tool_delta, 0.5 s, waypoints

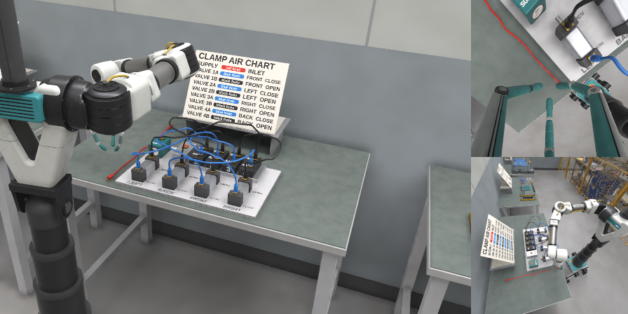R -435 849 1574, 0 100 0, -4 0 -100, 33, tips 0 -23 200, 20 11 200, -20 11 199. Base. Camera 1803, 2 48 87, 100 -5 0

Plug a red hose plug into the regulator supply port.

R497520522500501575499t500501500i499499500m500500500 B500500500
